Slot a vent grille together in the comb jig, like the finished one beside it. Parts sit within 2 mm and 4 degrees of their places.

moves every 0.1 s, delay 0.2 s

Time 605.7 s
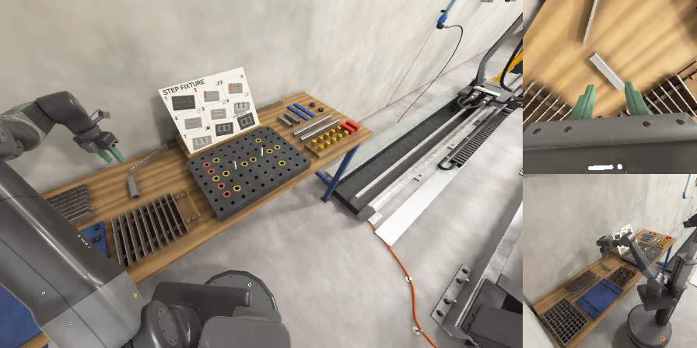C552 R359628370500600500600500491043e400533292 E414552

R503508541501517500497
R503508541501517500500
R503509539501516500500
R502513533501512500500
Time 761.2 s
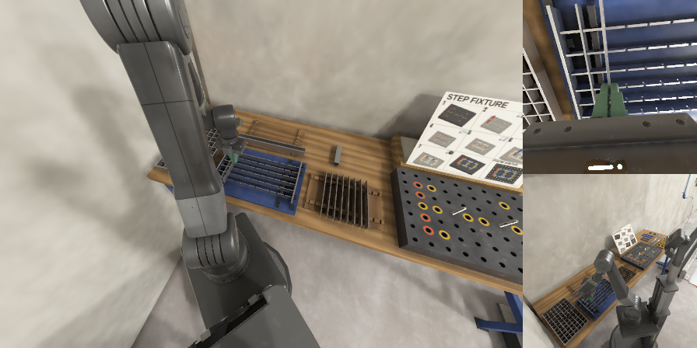C554 R473650376500600500595500469002e466513326 E468554

R500504499
hold
hold
hold
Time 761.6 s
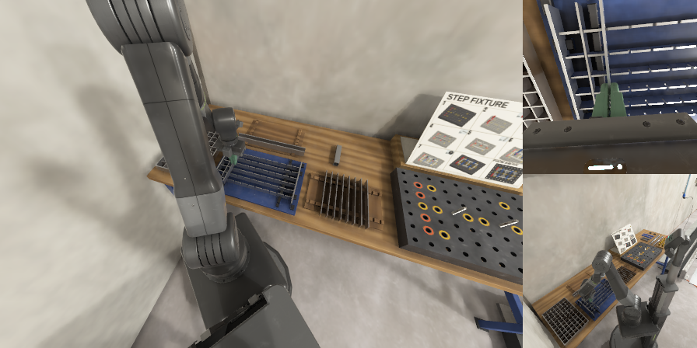C554 R472652377500600500595500469002e465515329 E468554

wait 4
R500501499
R501503498
R501505498
R500506499
R500506500
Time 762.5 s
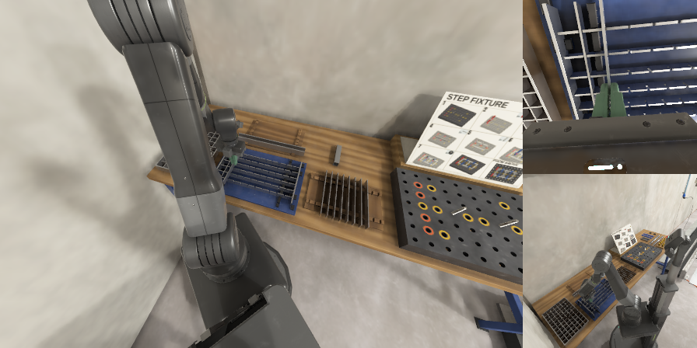C554 R473653376500600500595500469002e465515330 E468554

R500506499
R500505499
R500505499
R500505499
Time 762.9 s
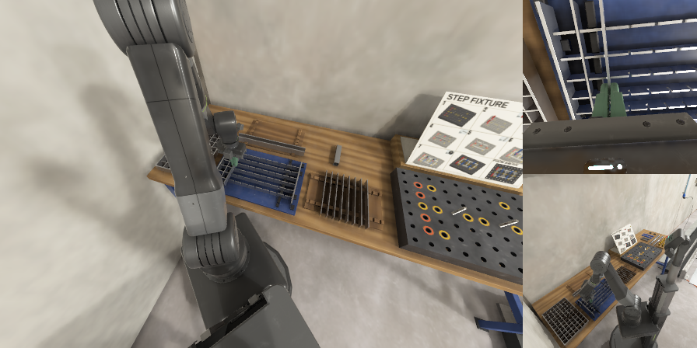C554 R473656376500600500595500469002e464516332 E468554

R500505499
R500505499
R500505499
R500504499
